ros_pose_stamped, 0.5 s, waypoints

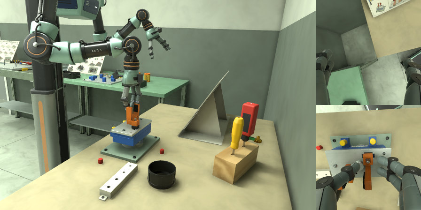R 353 -311 156, 0 0 -100, 38 93 0, 30, tips 0 -24 145, 12 23 147, -12 23 146. L 461 259 340, 47 0 -88, -62 -71 -33, 126, tips 0 75 145, 12 -74 147, -12 -74 147. Base. Camera 453 -1171 418, 1 96 -28, 100 1 5
right_pose: {position: {x: 0.3529, y: -0.3111, z: 0.1558}, orientation: {x: -0.192, y: -0.981, z: 0.002, w: 0.002}}
right_gripper: {position: 0.0301}
right_thumb: {thumb_x: 0.0000, thumb_y: -0.0240, thumb_z: 0.1451}
right_index: {index_x: 0.0115, index_y: 0.0234, index_z: 0.1466}
right_middle: {middle_x: -0.0115, middle_y: 0.0230, middle_z: 0.1465}
left_pose: {position: {x: 0.4613, y: 0.2594, z: 0.3399}, orientation: {x: -0.897, y: 0.369, z: -0.224, w: 0.092}}
left_gripper: {position: 0.1261}
left_thumb: {thumb_x: 0.0000, thumb_y: 0.0751, thumb_z: 0.1454}
left_index: {index_x: 0.0115, index_y: -0.0741, index_z: 0.1465}
left_middle: {middle_x: -0.0115, middle_y: -0.0741, middle_z: 0.1465}
base: {forward: 0.0000, left: 0.0000, turn_left: 0.000}

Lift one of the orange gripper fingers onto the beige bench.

right_pose: {position: {x: 0.3525, y: -0.3135, z: 0.1251}, orientation: {x: -0.192, y: -0.981, z: 0.002, w: 0.002}}
right_gripper: {position: 0.0306}
right_thumb: {thumb_x: 0.0000, thumb_y: -0.0245, thumb_z: 0.1451}
right_middle: {middle_x: -0.0115, middle_y: 0.0235, middle_z: 0.1464}
left_pose: {position: {x: 0.4622, y: 0.2597, z: 0.3396}, orientation: {x: -0.897, y: 0.369, z: -0.224, w: 0.092}}
base: {forward: -0.0001, left: 0.0000, turn_left: 0.000}
